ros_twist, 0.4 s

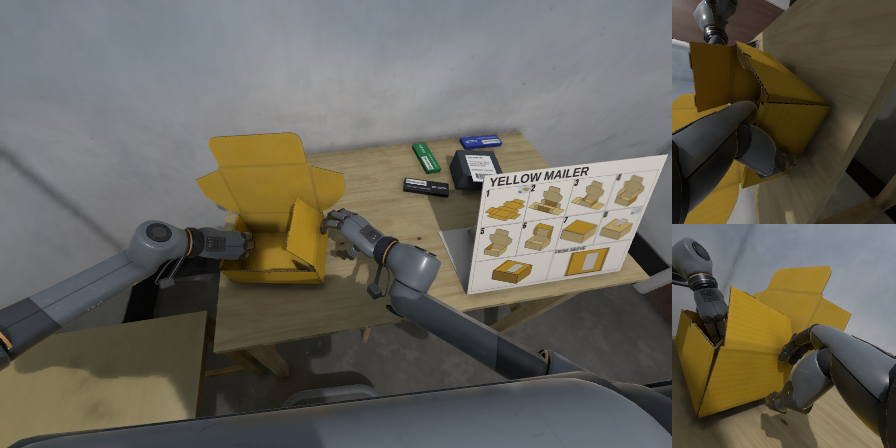R 481 -38 93, 36 50 -79, 71 41 58, 53, tips 17 10 123, 26 77 123, 6 84 124, -16 84 121. L 523 203 30, 57 -9 -82, 17 99 0, 3, tips 17 -32 124, 24 -52 124, 6 -52 123, -13 -50 119. Base. Head -6 54. Camera 120 -9 663, 58 -6 -81, -10 -99 0

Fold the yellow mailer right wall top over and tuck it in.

right_twist: {linear: {x: -0.005, y: 0.027, z: -0.002}, angular: {x: -0.24, y: -0.14, z: 0.68}}
right_gripper: {position: 0.062}
right_thumb: {thumb_x: 0.000, thumb_y: 0.000, thumb_z: 0.000}
right_index: {index_x: 0.000, index_y: 0.017, index_z: 0.000}
right_middle: {middle_x: 0.000, middle_y: 0.000, middle_z: 0.000}
right_ring: {ring_x: 0.000, ring_y: 0.000, ring_z: 0.000}
left_twist: {linear: {x: -0.001, y: 0.000, z: 0.000}, angular: {x: 0.00, y: 0.00, z: 0.00}}
left_gripper: {position: 0.000}
left_thumb: {thumb_x: -0.001, thumb_y: -0.005, thumb_z: -0.005}
left_index: {index_x: 0.000, index_y: -0.007, index_z: 0.008}
left_middle: {middle_x: 0.000, middle_y: 0.010, middle_z: -0.007}
left_ring: {ring_x: 0.000, ring_y: 0.000, ring_z: 0.000}
cmd_vel: {linear: {x: 0.000, y: 0.000}, angular: {z: 0.000}}
head: {pan: 0.00, tilt: 0.00}
